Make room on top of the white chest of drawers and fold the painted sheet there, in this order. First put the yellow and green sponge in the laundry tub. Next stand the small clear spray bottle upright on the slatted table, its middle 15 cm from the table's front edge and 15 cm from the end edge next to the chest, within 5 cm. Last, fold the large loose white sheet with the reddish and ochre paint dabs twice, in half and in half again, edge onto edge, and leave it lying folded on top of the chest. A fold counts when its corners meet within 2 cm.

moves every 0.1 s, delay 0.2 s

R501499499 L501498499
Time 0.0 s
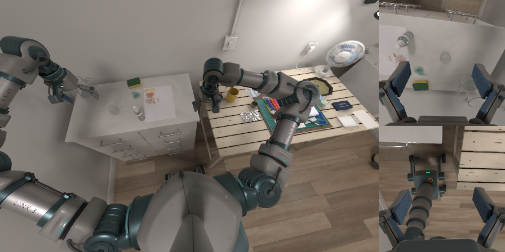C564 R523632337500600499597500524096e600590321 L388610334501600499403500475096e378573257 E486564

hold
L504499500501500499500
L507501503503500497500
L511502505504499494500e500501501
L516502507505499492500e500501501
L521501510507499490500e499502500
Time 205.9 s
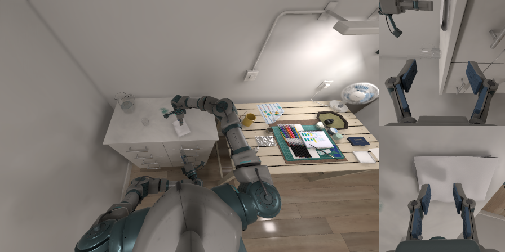C557 R485699382501600498541498409038e543611339 L490708324459505591502600495080e435688269 E485558

R525487517e508497501
R522488515
R517490512
R510495506
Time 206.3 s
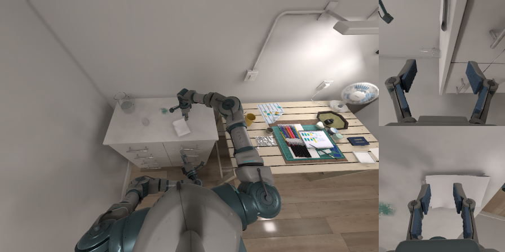C557 R496693391500600498541498409038e550609339 L490709324459505591502600495080e435688268 E485558

R503497501
hold
hold
hold
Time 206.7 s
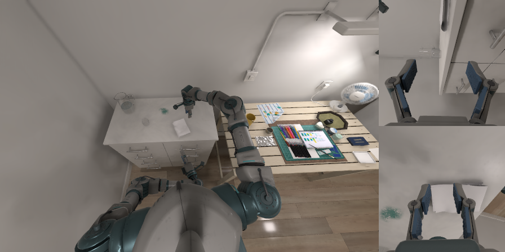C557 R500692394500600498541498409038e551609339 L490709324459505591502600495080e435688268 E485558

hold
R499498498
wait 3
R502492491500500500508 L499498499500500500508
R506486483500500500519 L499498499500500500516
R509482479
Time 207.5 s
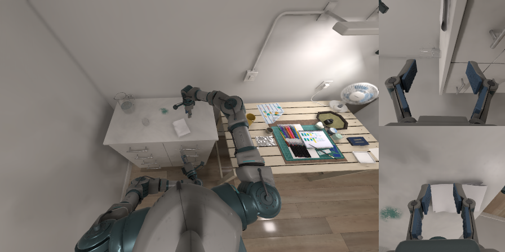C557 R500692393501600498541498409038e551609339 L490709324459505591502600495080e435688268 E485558

R510482477500500500514
R510481477 L500499499
R509481477499500500514
R509481477
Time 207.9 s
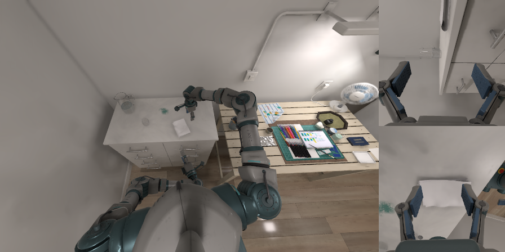C557 R504685385500600499542499409067e560601339 L489709324459505591502600495096e435688268 E485558

R510481477499500499514
R510481477
R509481477499501500510e516484492
R508483479
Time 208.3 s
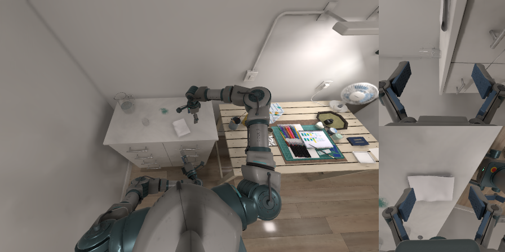C557 R508677375501600499542499409089e569593336 L490709325459505591502600495096e435688268 E485558

R506486483
R503491490
R501496496
hold
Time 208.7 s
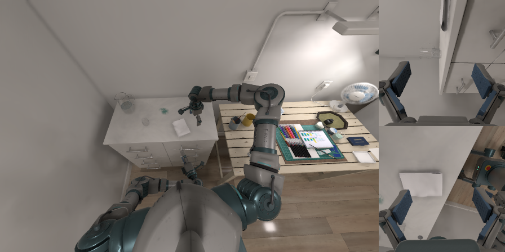C557 R511671368500600498541498409096e576587333 L489709325459505591502600495096e434688269 E485558

hold
hold
hold
hold
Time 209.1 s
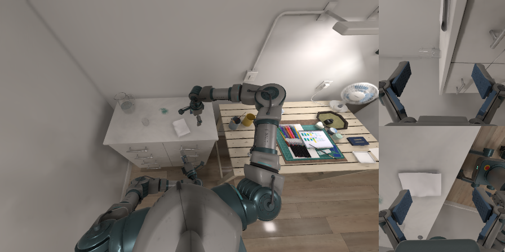C557 R511670367500600498541498409096e576587332 L489709325459505591502600495096e434688268 E485558

hold
hold
hold
hold
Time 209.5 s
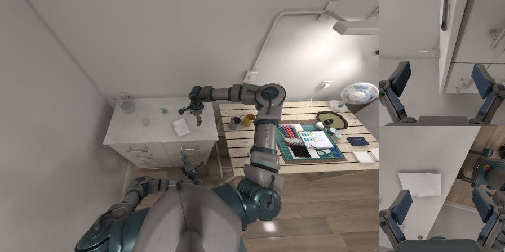C557 R511670367500600498541498409096e576587332 L489709325459505591502600495096e434688269 E485558

hold
hold
hold
hold
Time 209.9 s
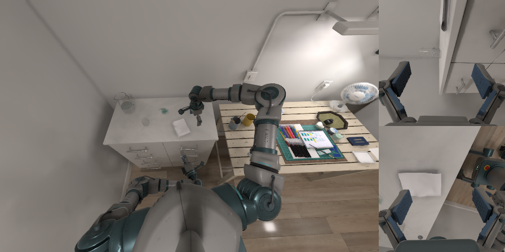C557 R511670367500600498541498409096e576587332 L489709325459505591502600495096e434688269 E485558

done
